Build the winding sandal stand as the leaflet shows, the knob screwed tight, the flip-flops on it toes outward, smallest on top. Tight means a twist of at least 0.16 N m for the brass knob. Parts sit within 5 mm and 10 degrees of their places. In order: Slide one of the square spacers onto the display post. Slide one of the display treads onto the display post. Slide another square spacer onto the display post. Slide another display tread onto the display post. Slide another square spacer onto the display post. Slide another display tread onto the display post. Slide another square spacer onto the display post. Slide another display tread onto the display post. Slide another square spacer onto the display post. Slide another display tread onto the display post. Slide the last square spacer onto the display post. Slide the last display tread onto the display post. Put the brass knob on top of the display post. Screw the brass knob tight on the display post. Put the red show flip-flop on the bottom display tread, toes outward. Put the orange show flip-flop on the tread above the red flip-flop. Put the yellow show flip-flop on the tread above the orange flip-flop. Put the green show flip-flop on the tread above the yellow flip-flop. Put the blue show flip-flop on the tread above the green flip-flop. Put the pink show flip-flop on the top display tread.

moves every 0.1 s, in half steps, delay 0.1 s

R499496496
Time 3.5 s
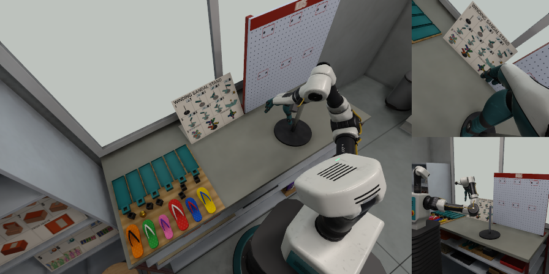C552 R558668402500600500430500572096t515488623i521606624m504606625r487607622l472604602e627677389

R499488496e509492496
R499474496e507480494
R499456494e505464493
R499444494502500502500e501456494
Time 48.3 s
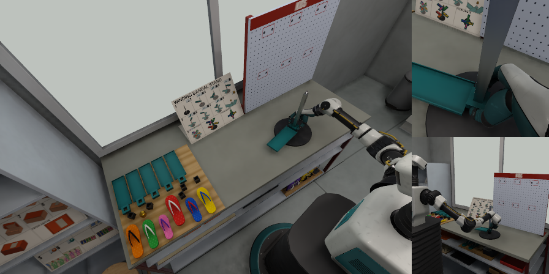C552 R603741444463588469434499576038t514521624i523574625m507574626r490543556l478542550e664694365

Rt500488500i500512500m500511500r500498504l500498504
Rt500491500i501509500m500507499r500499504l500499503
Rt500495500i501503500m500503499r500498507l501498505
R500490500500500498500t501500500r500500504l501499502
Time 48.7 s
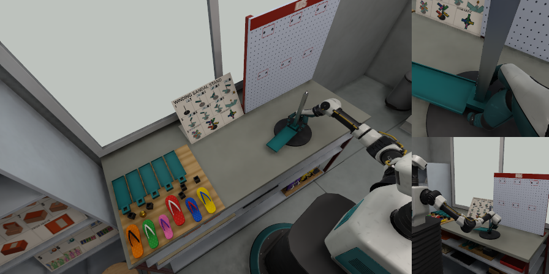C552 R603741444463588469434499575057t514511624i523584625m507582625r490541560l478540554e664694365

R510472506503500495500i500498500r500500503l500500502
R520454516505498495500r500500502l500500502
R541440528506496490500r500500502
R558432532503492485500r500500502
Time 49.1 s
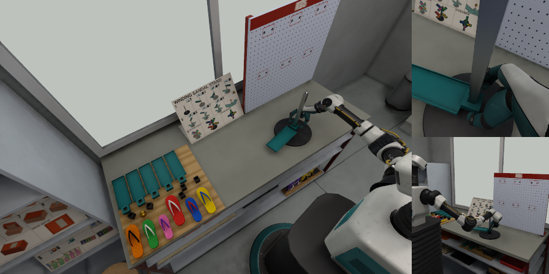C552 R608733448468590471433500575055t515512624i524582625m507582625r490541564l478540557e665690368

R559410516492484483500l500500502
R553390490482476484500r500499501
R551380472476472483500r500499501
R553386463475472481500l501500501
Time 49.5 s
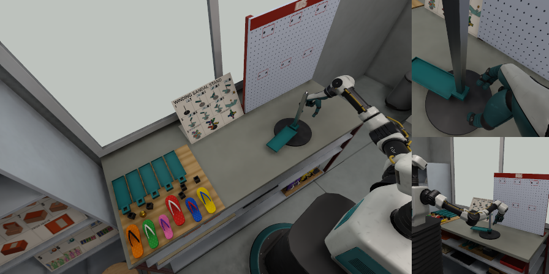C552 R621713448484589458424516563055t515512624i524582625m507582625r490540566l478540559e663679376

R557428450478478482500
R554478441484484483500
R539530446492494490500
R519566455500504498500
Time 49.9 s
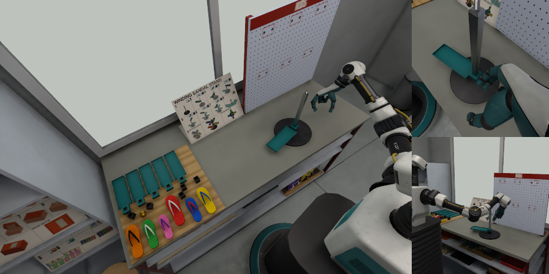C552 R631705438499585448420530551055t515512624i524582625m507582625r490540566l479540560e666674377

R503586456502508502500
R493590452502508500500
R478590448502510502500
R450576440505510505500
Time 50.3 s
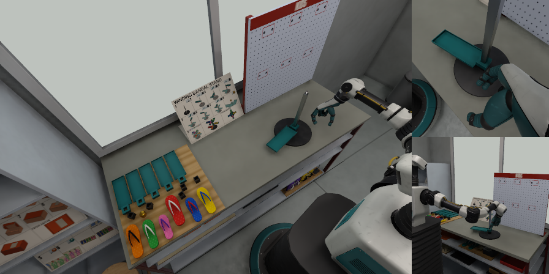C552 R631724429497586448423530555055t515512624i524582625m507582625r490540566l479540560e680669368

R421552440510508510500
R394520446516508515500
R379492455521508520500
R381474463523508519500
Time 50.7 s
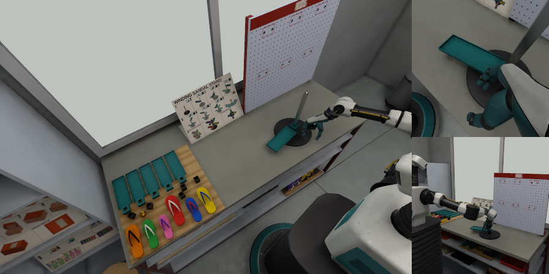C552 R613733418487589456424519562055t515512624i524582625m507582625r490540566l479540560e686663364

R393470469520506518500
R418472481516504515500
R446480489510504510500
R472488494505502505500
